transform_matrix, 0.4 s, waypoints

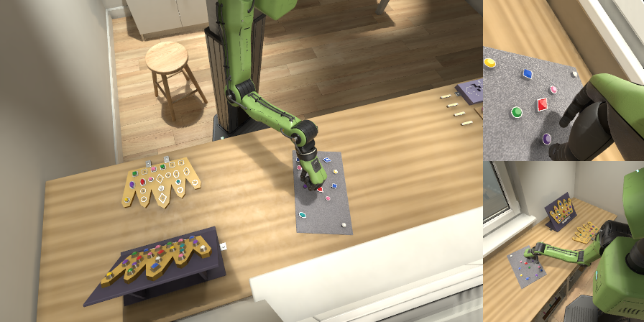R 544 -280 47, 0 -21 -98, 100 -6 1, 14, tips 15 26 125, 15 67 125, 6 43 74, -10 40 66. Base. Camera 579 -661 882, -29 30 -91, 71 71 0
matrix: 0.062 0.998 -0.002 0.544 0.977 -0.061 -0.206 -0.280 -0.206 0.011 -0.979 0.047; gripper: 0.014; thumb: 0.015 0.026 0.125; index: 0.015 0.067 0.125; middle: 0.006 0.043 0.074; ring: -0.010 0.040 0.066
base: 0.000 0.000 0.000

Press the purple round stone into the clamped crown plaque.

matrix: 0.061 0.998 -0.003 0.544 0.977 -0.060 -0.205 -0.279 -0.205 0.010 -0.979 0.041; gripper: 0.015; middle: 0.006 0.043 0.073; ring: -0.010 0.040 0.065
